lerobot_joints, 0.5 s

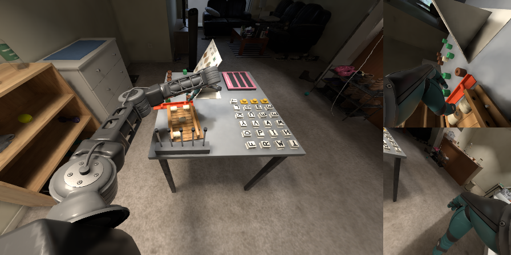R joints 22 114 -15 133 88 -52 43, 433 -365 162, 0 0 -100, 100 0 0, 96, tips 15 -12 123, 21 106 124, 4 106 125, -13 107 122. L joints 70 68 -62 77 33 -114 58, 474 659 101, -50 16 -85, -25 -97 -3, 28, tips 15 -17 124, 15 -76 125, 6 -44 74, -10 -40 66. Torso joints 226. Base. Head 63 49. Camera 196 70 558, 30 59 -75, 89 -45 0
{"right_j1.pos": 22.3, "right_j2.pos": 113.9, "right_j3.pos": -14.8, "right_j4.pos": 132.6, "right_j5.pos": 87.9, "right_j6.pos": -52.3, "right_j7.pos": 43.2, "right_grip.pos": 100, "right_thumb_x.pos": 14.9, "right_thumb_y.pos": -12.0, "right_thumb_z.pos": 123.1, "right_index_x.pos": 21.1, "right_index_y.pos": 105.6, "right_index_z.pos": 124.2, "right_middle_x.pos": 3.9, "right_middle_y.pos": 106.2, "right_middle_z.pos": 125.3, "right_ring_x.pos": -12.5, "right_ring_y.pos": 106.7, "right_ring_z.pos": 121.6, "left_j1.pos": 69.5, "left_j2.pos": 68.2, "left_j3.pos": -61.7, "left_j4.pos": 77.2, "left_j5.pos": 32.9, "left_j6.pos": -114.0, "left_j7.pos": 57.9, "left_grip.pos": 29, "left_thumb_x.pos": 15.1, "left_thumb_y.pos": -17.3, "left_thumb_z.pos": 124.2, "left_index_x.pos": 15.0, "left_index_y.pos": -76.2, "left_index_z.pos": 125.2, "left_middle_x.pos": 6.4, "left_middle_y.pos": -43.6, "left_middle_z.pos": 73.9, "left_ring_x.pos": -10.0, "left_ring_y.pos": -40.2, "left_ring_z.pos": 65.8, "t1.pos": 226.1, "forward.pos": 0.0, "left.pos": 0.0, "turn_left.pos": 0.0, "pan.pos": 63.0, "tilt.pos": 48.7}

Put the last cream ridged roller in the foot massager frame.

{"right_j1.pos": 22.3, "right_j2.pos": 113.9, "right_j3.pos": -14.8, "right_j4.pos": 132.6, "right_j5.pos": 87.9, "right_j6.pos": -52.3, "right_j7.pos": 43.2, "right_grip.pos": 100, "right_thumb_x.pos": 14.9, "right_thumb_y.pos": -11.9, "right_thumb_z.pos": 123.1, "right_index_x.pos": 21.1, "right_index_y.pos": 105.6, "right_index_z.pos": 124.2, "right_middle_x.pos": 3.9, "right_middle_y.pos": 106.2, "right_middle_z.pos": 125.3, "right_ring_x.pos": -12.6, "right_ring_y.pos": 106.7, "right_ring_z.pos": 121.6, "left_j1.pos": 66.4, "left_j2.pos": 74.8, "left_j3.pos": -56.1, "left_j4.pos": 78.2, "left_j5.pos": 35.1, "left_j6.pos": -104.0, "left_j7.pos": 72.1, "left_grip.pos": 29, "left_thumb_x.pos": 14.9, "left_thumb_y.pos": -17.4, "left_thumb_z.pos": 124.0, "left_index_x.pos": 15.0, "left_index_y.pos": -76.0, "left_index_z.pos": 125.2, "left_middle_x.pos": 6.4, "left_middle_y.pos": -43.7, "left_middle_z.pos": 74.1, "left_ring_x.pos": -10.0, "left_ring_y.pos": -40.2, "left_ring_z.pos": 65.3, "t1.pos": 226.1, "forward.pos": 0.0, "left.pos": 0.0, "turn_left.pos": 0.0, "pan.pos": 62.9, "tilt.pos": 48.7}
